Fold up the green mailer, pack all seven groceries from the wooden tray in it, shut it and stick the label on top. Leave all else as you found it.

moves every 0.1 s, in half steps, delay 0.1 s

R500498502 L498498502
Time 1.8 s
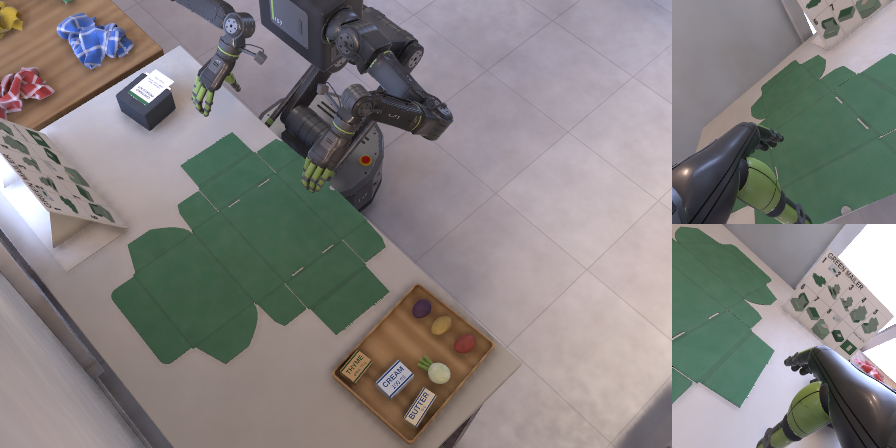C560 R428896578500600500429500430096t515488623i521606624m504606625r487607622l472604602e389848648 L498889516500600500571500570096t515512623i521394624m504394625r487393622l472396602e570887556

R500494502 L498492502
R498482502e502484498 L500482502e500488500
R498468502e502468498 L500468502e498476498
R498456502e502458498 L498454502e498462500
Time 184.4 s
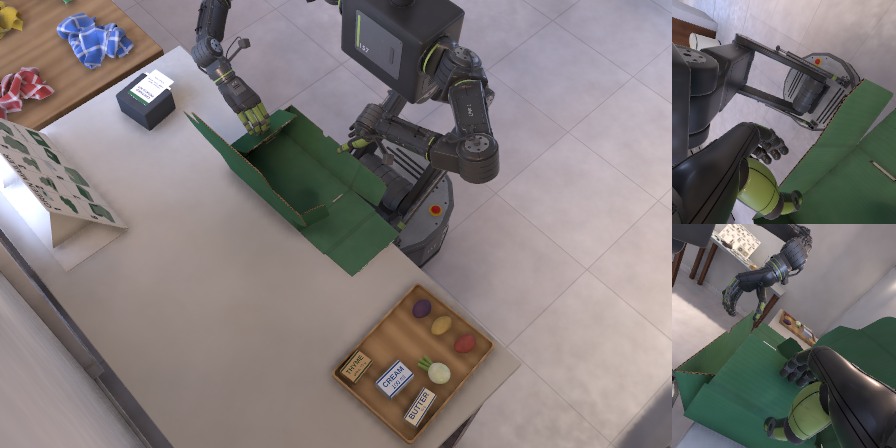C560 R453896559521595478565470431057t515511624i521583625m504583625r488583622l472586610e430864658 L514907546436577507437454437051t515486624i521420625m504419626r487419621l472418609e583834486

L480528503500500500500
L492510501
Ri499500500
hold
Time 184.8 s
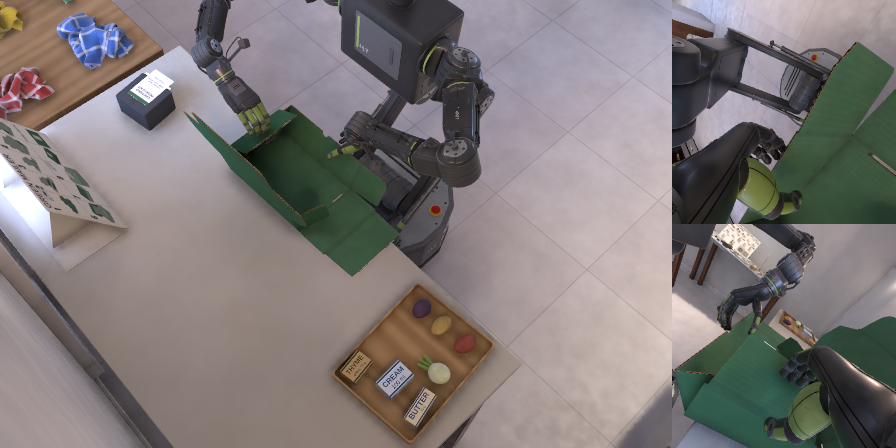C560 R453896559521595478565470431057t515511624i522583625m504583625r488583622l472586610e430864659 L509915547437577508437454438051t515486624i521420625m504419626r487419621l472418609e575837486

hold
Lt500494500i500506500m500506500r500506500l500506500
Lt500488500i500512500m500512500r500512500l500512500
Li500512500m500512500r500512500
Lt501489498i500505499m500503499r500505500l501505500
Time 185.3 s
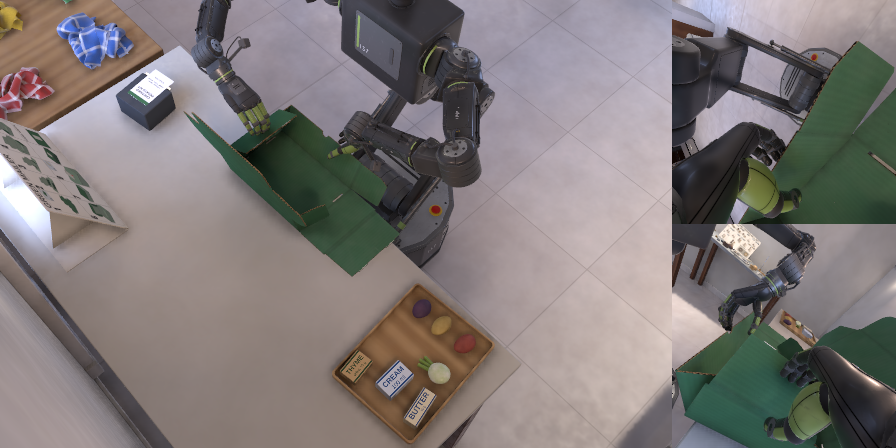C560 R454896560521595478566470431057t515511624i521583625m504583625r488583622l472586610e430864659 L509914547437577508437454438041t515481624i521425625m504425626r487425622l472423609e575837486

Lt500498500i500503500m500503500r500503500l501502500
Lt501489498i500506499m500504499
Lt502477493i500514497m500509498
Lt501496499i500502499m500502499l500501500
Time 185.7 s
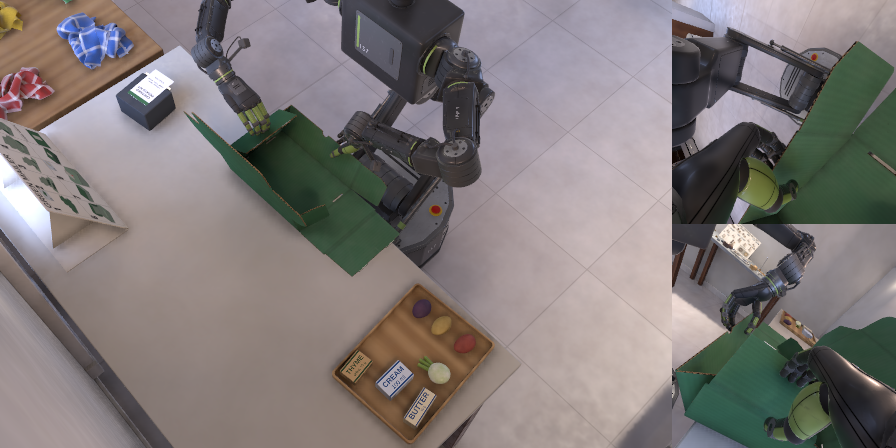C560 R453896560521595478566470431057t515511624i521583625m504583625r488583622l472586610e430864658 L509914547437577508437454438024t515472624i521433625m504432625r487432622l473429609e575837486

Lt499503502i500501501m500504501r500506500l500506500
Lt499513504r500510500l500511500
Li500503502r500505500l500505500
Lm500505500r500505500l500506500
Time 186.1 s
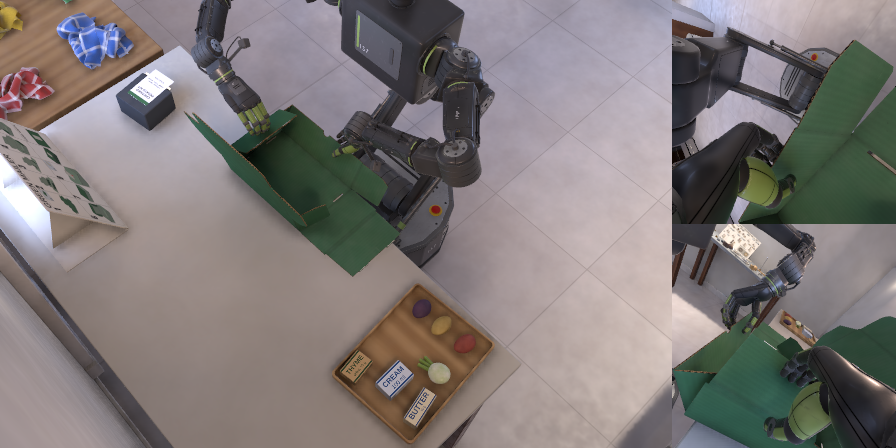C560 R453896559521595478566470431057t515511624i521583625m504583625r488583622l472586610e430864658 L509914547437577508437454438014t515467624i521438625m504437625r487437622l473435609e575837486

Ri501499500 Lt500502500i500505500m500505500
Lt501488497i500505498m500503499r500503500
Lt500495500i500502500m500502500
hold
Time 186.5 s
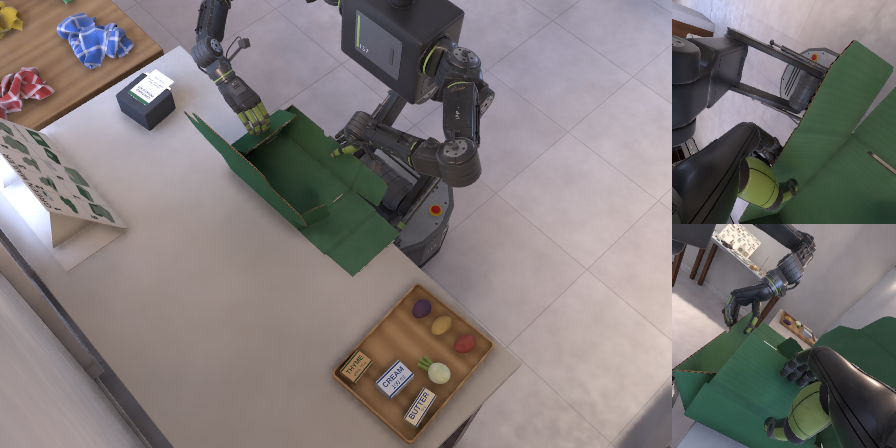C560 R453896559521595478566470431057t515511624i521583625m504583625r488583622l472586610e430864658 L509914547437577508437454438012t515470624i521443625m504442625r487442622l472441609e575837486

Lt499500501i500499500
Lt500494498i500505498m500503499
Ri499500500 Lt502481493i499512496m500506497r500507500l500506500
Lt504470486i499518493m501510496
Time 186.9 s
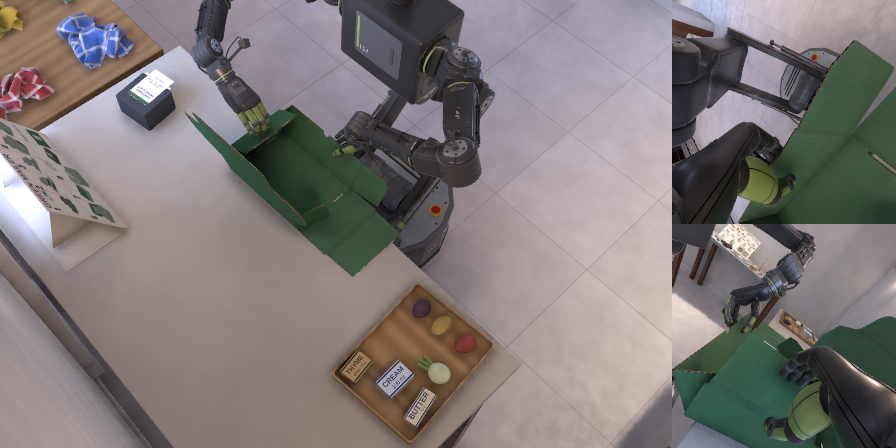C560 R453896559521595478565470431057t515511624i522583625m504583625r488583622l472586610e430864658 L509914547437577508437454438003t515462623i521444625m504444625r487443622l472441609e575837486

Lt506463478i498522489m501511494
Lr501508497
L500498500i497523488m500511494r502509496l500502500
L497496496503500495500t505464478
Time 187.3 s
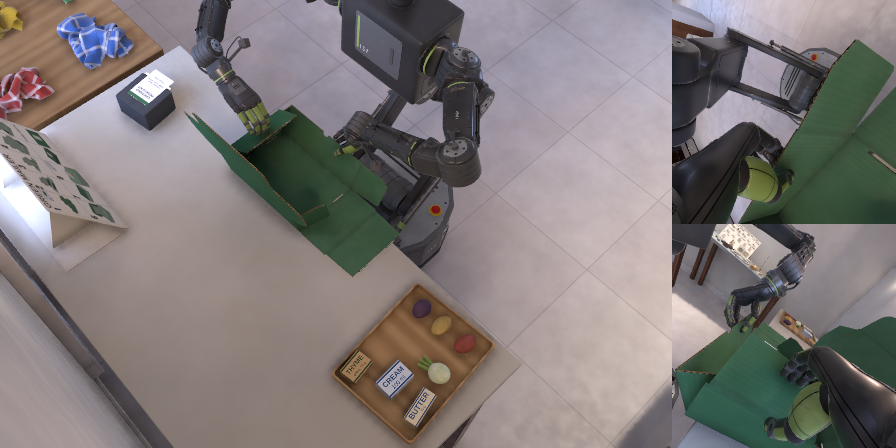C560 R454896560521595478566470431057t515511624i521583625m504583625r488583622l472586610e430864659 L509914547437577508437454438000t516458622i522447625m504446624r487446623l472447609e575837486

L495494493509500491500
L492492489516500485500r501508496
L490492487519498481500
L488492488519498481500
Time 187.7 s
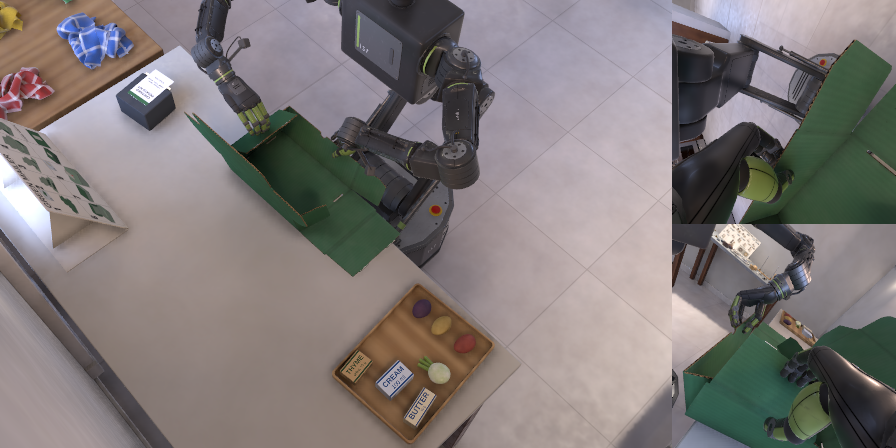C560 R453896559521595478566470431057t515511624i521583625m504583625r488583622l472586610e430864658 L508914545444581515433465435000t516459622i522447625m503447624r488447622l472448610e574839486

L488492488519500481500
Ri501500500 L488494488519500481500e480514501
L488496488519498481500e480512501
L488496488516498485500
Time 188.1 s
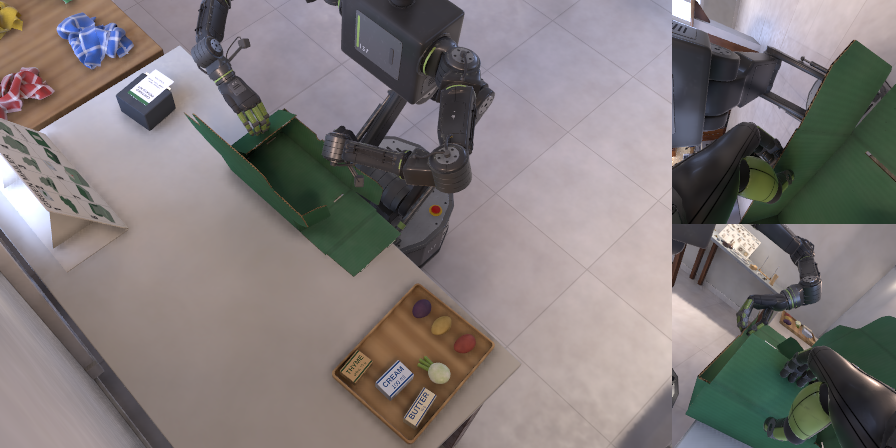C560 R453896559521595478566470431057t515511624i521582625m504583625r488583622l472586610e430864659 L505913543456586527429486431000t516459622i522447625m503447624r487447622l472448610e571843486

L490496489514500488500
L493496491511500490500
L493496495509498493500
L496496499505498495500
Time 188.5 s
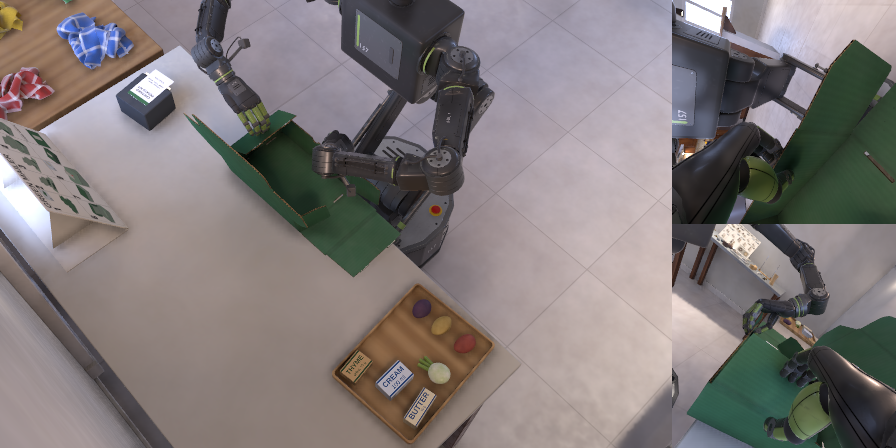C560 R453896559521595478565470431057t515511624i521582625m504583625r488583622l472586610e430863659 L503912541464586535428499430000t516459622i522447625m503447624r487447622l472448610e567846486

Ri500501500 L500498500
hold
hold
R505508495502496502500t500499500i500503500m500501500r500501500l500501500 L504498501498498502500
R507516491503494504500
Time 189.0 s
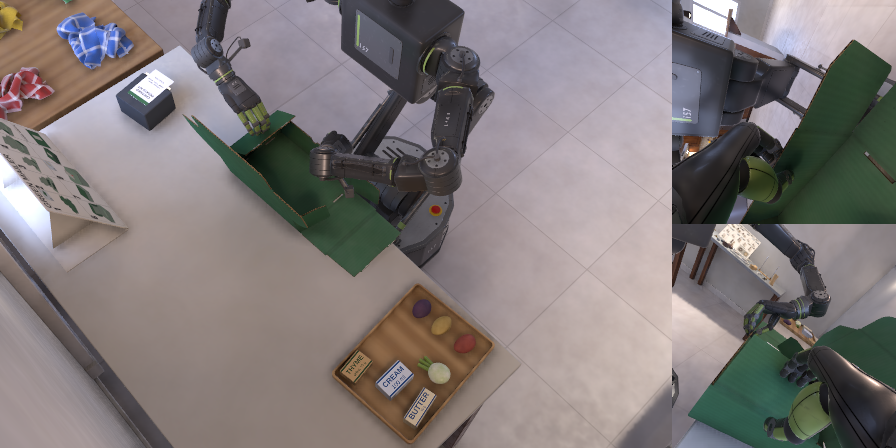C560 R453896559521595478565470431057t515511624i521582625m504583625r488583622l472586610e430863659 L503912541466586537428501430000t516459622i522447625m503447624r487447622l472448610e566847487

R507516491503494504500 L504498501496500503500m502510495
R504512497r500501500 L504498501497500505500
R502512500502500502500
R502512500503502504500 Lt504464478i497524487m501509496
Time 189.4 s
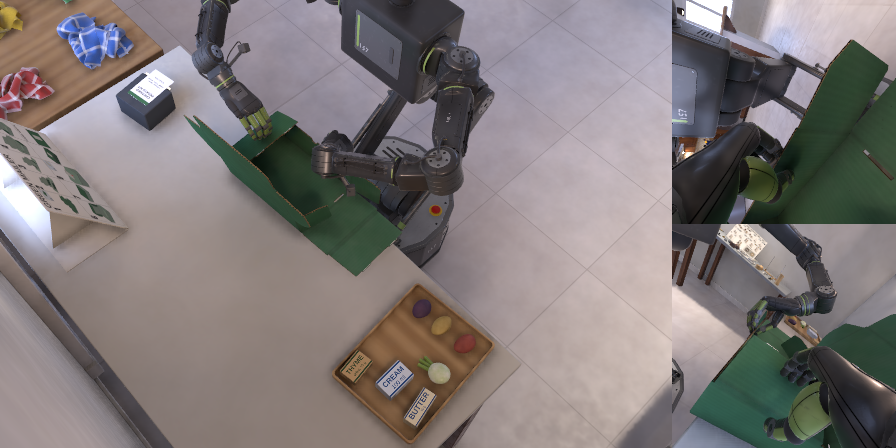C560 R454899558520596480569472433059t515510624i521585625m504585625r487584622l472587610e430865656 L503912541464587535428498430000t516459622i522447625m504447624r487447622l472448610e567846486

R506512497503500504500i500499500m500499500
R507512495503500504500m500498500
R507512495
R506512497502500502500
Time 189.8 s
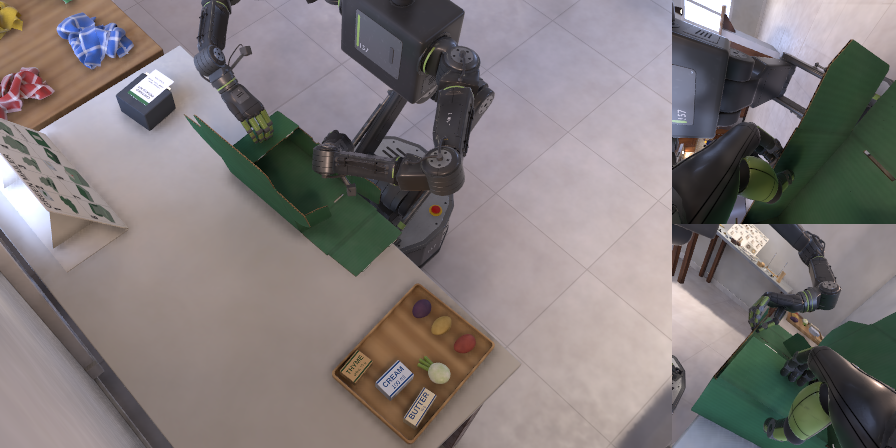C560 R455902557519596482569474432059t515510624i521584625m504584625r487584622l472587610e429865655 L504912541463586535428498430000t516459622i522447625m504447625r487447622l472448610e567846486

R504510499502500502500m500501501
hold
Rm500502502
hold
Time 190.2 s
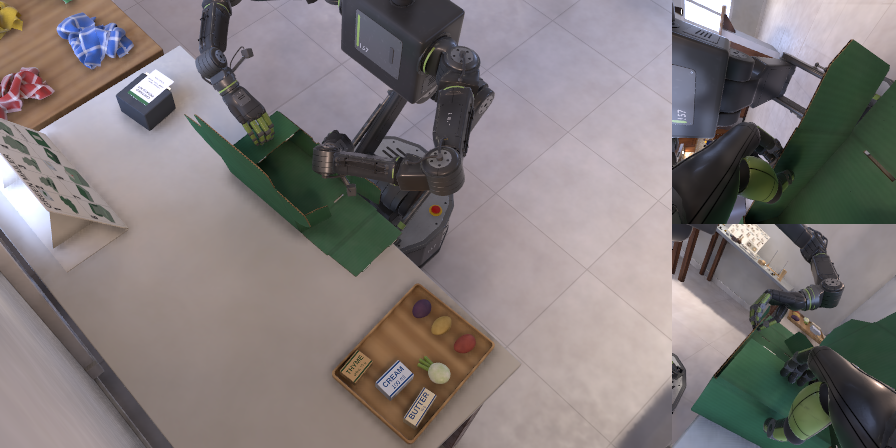C560 R455903557518597482569474432058t515510624i521584625m504582624r487584622l472587610e430866654 L504912541463586535428498430000t516459622i522447625m504447625r487447622l472448610e567846486

R502504500502500502500m500503502
R504512497507498505500
R503520493509498509500t500501500i500499500m500501501r500498500l500498500
R503522495509498509500t500505499i500497500m500500501
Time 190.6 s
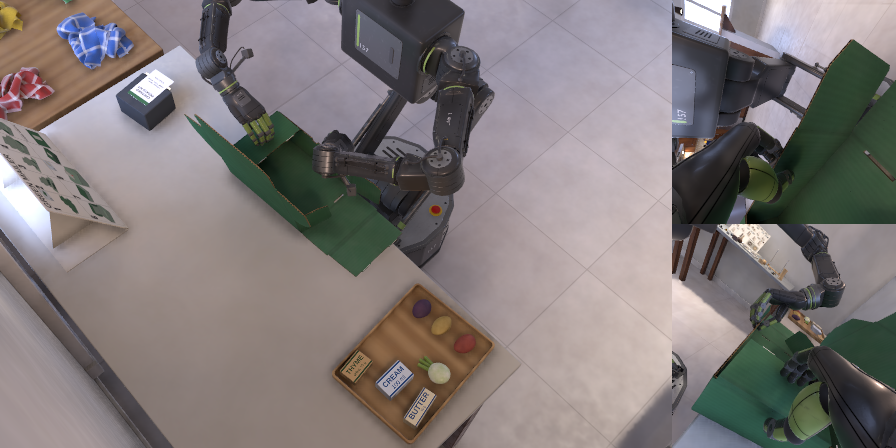C560 R455903557517597483570476432058t515510624i521584625m504582625r487584622l472587610e429866653 L504912541463586534428498430000t516459622i522447625m504447625r487447622l472448610e567846486

R502524498509500509500t500510499i500494500m499499501r500498500l500498500
R500528500511500508500t501517498i500491499m499497501
R498532502511500508500t500509500i500494500m499498502r500494500l500494500
Rt500507500r500493500l500493500
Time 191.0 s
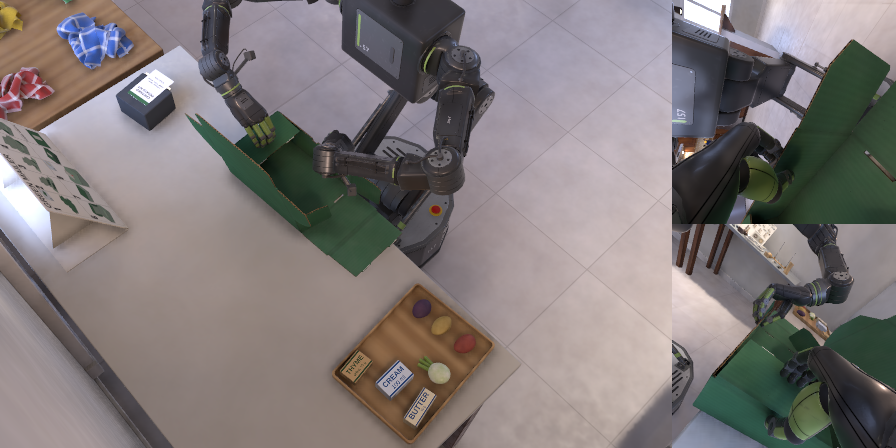C560 R456904556513598487571481432052t515514624i521583625m505580623r487583622l472584610e429865651 L504912541463586534428497430000t516459622i522447625m504447625r487447622l472448610e567846486

Rt500504500i500495500m499499502
Rt500503500i500496500
Rt500502500
R498532502t500501500i500497500m499500502
R500530500
R502530498t500501500
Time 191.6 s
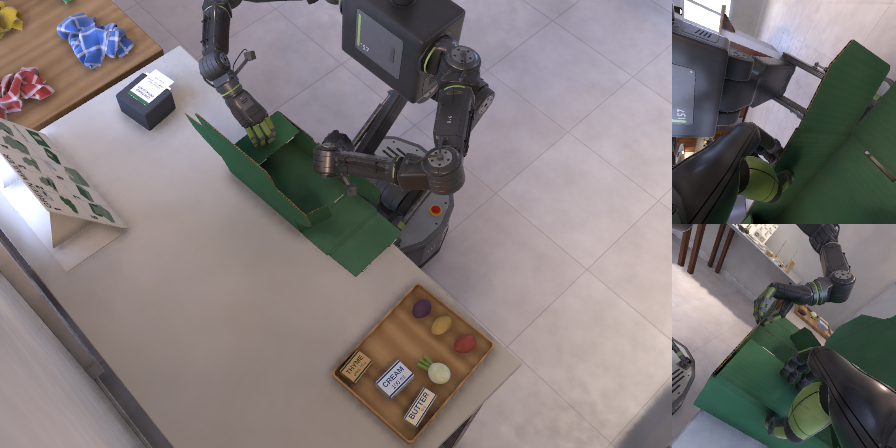C560 R456904556513598487571482432053t515513624i521583625m505580623r488576622l472577610e429865650 L504912541463586534428497430000t516459622i522447625m504447625r487447622l472448610e567846486

R503528495i500498501
R505528495t500502500
hold
Rt500503500
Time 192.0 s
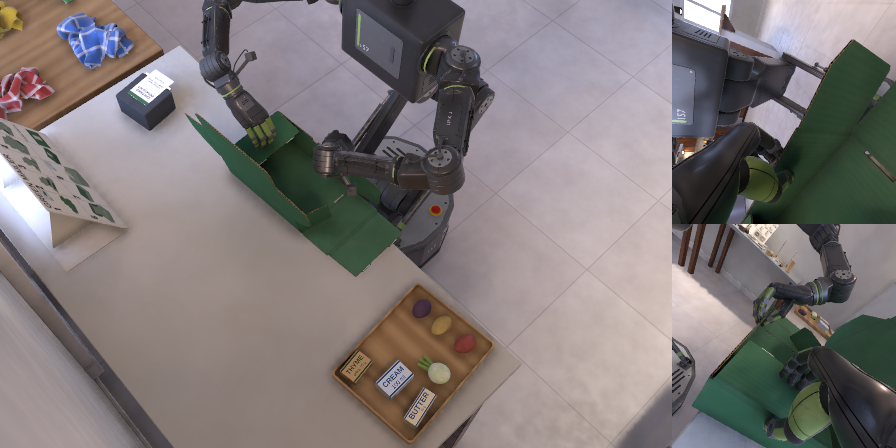C560 R456904556512598488571483432054t515510624i521580625m505577623r488576622l472577610e429865649 L504912541463586534428497430000t516459622i522447625m504447625r487447622l472448610e567846486

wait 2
R504530497
R506530497 Lt502472486i498519491m500506497r501506497
Lt500490496i499506497m500502499r500502499
Lt500501500i500499500m500499500r500499500l500499500
Lt500503500i501497500m500497500r500497500l500496500
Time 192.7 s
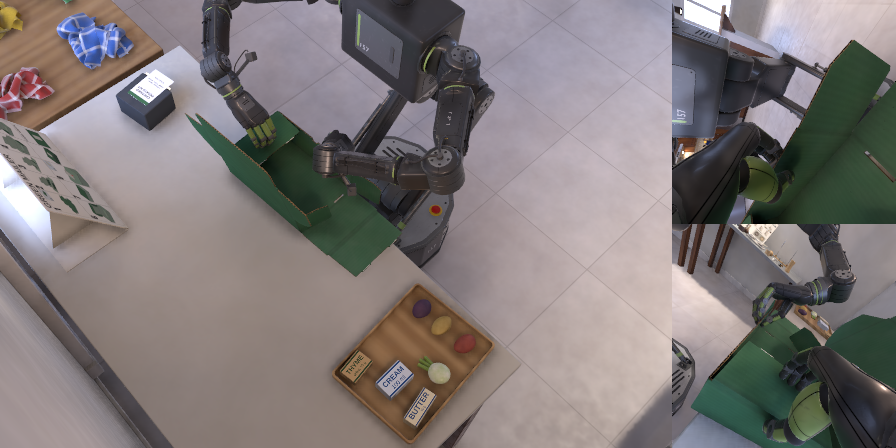C560 R456904555513598488571483432054t515508624i522579625m505576623r488576622l472577610e429865649 L504912541464587534428498430000t516460623i521447625m504447625r487447622l472448610e567846486

Lt500504500i501495500m500495500r500495500l500494500
Lt499510500i500489500m500490500r500487500l500486500
Lt499510501i500491500r500491500l500489500
Lt499506501r500493500l500491500
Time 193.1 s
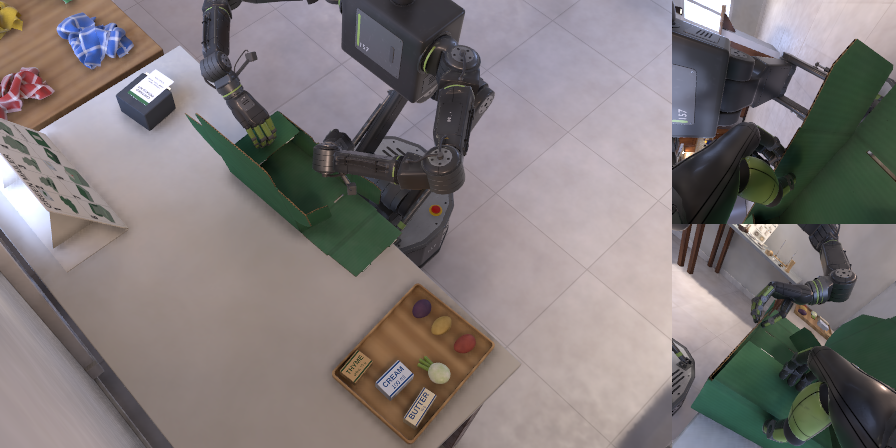C560 R456904555512598488571483432054t515508624i522579625m504576623r488576622l472577610e429865649 L504912542463586534429497430008t516465623i522442625m504441625r487441622l472442610e567846486

Lt499506501i500494500m500493500r500494500l500492500
L501498496t500510501i500489501m500489501r500489500l501489500
L501496496l500490500
Lm500494500
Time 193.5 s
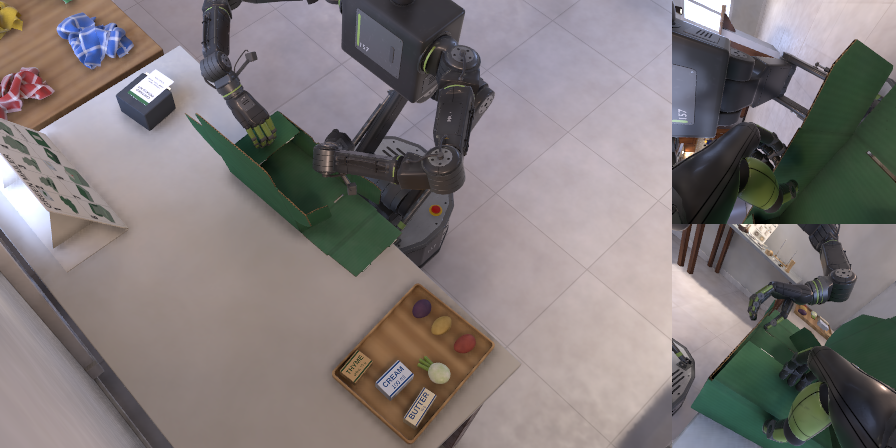C560 R456904555512598488571483432054t515508624i522579625m504576623r488576622l472577610e429865649 L504912542463586534429497430028t515475624i522431625m504431625r487431622l472429610e567846486

hold
hold
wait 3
L499500496
L499500494
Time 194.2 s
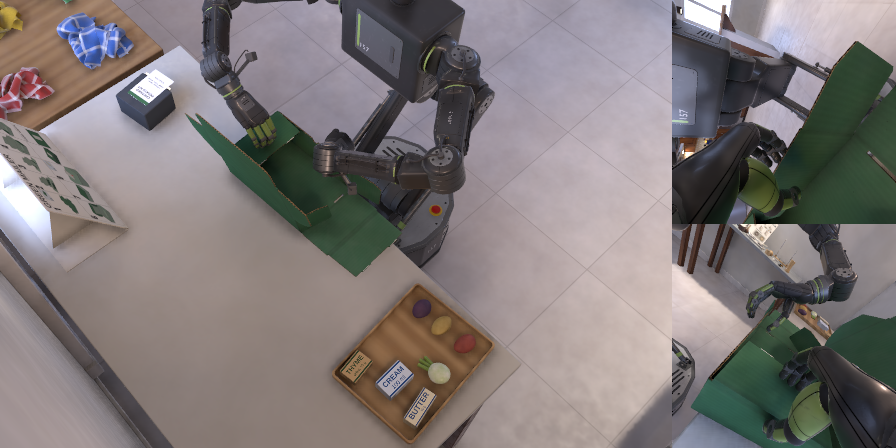C560 R457904555512598488571483432054t515508624i522579625m504576623r488576622l472577610e429865649 L504911542463586534429497430041t515481625i522425626m504425625r487425622l472423610e568846486

hold
hold
hold
L507484491t500501500i499499500m500499501r500499500l500499500
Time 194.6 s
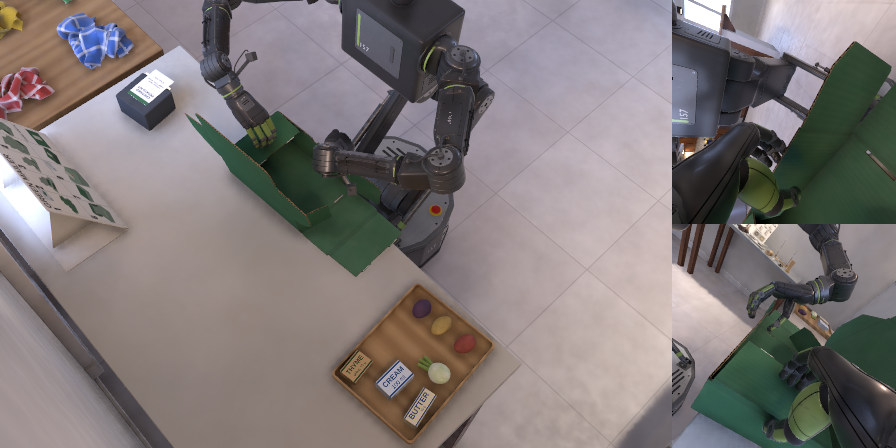C560 R457904555512598488571483432054t515508624i522579625m504576623r488576622l472577610e429865649 L504911541463586534429497430041t515481625i522425626m504425625r487425622l472423610e567846486

L514464484t500503500i499497500m500497501r500497500l500497500e522476497
L518446475500496498500m500497500e530468497
L517442467501490496500t500503500e538470498
L513456464501482494500
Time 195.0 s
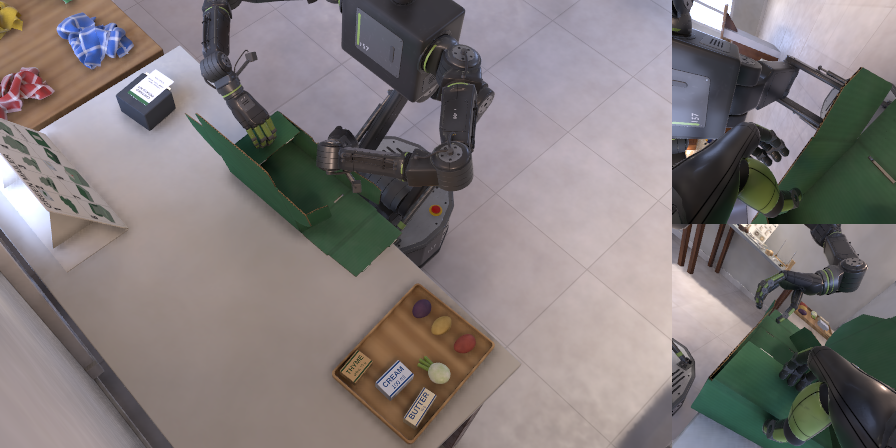C560 R457904555512599488571483432054t515508624i522579625m504576623r488576622l472577610e429864649 L506903538463587533430498428046t515484625i521423626m504423626r487422622l472420610e571842486

L502474463501476494500i500499500m500499500r500499500l501499500
L496486464503472491500m500499500
L492490465503470491500t500501500i500499500r500498500l500498500
L491492465501470492500m500499500
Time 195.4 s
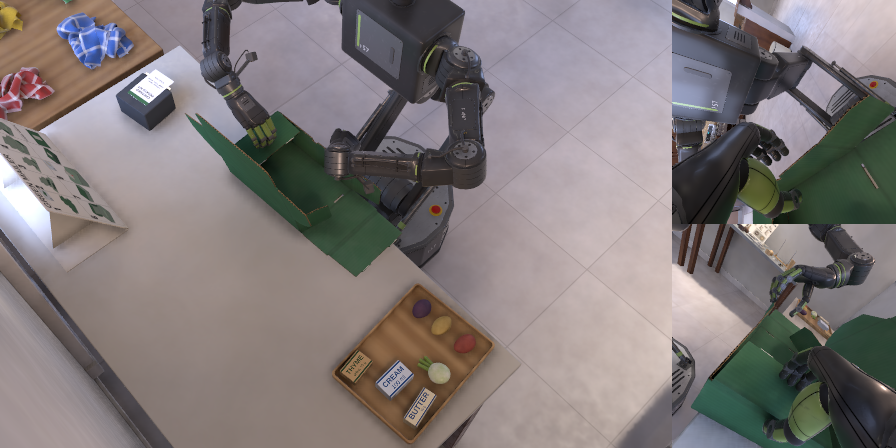C560 R457904555512599488571483432054t515508624i522579625m504576623r488576622l472577610e429865649 L507897530462588528445503417048t515485625i521422626m504422625r487421622l473419610e579840486

L492492465501472492500t500501500i500499500m500499500e516490500
L494490464501472492500t500501500e516488501
L494490464501470492500t500501500i500498500m500499500e518492501
L494494464503470491500i500499500e516498501
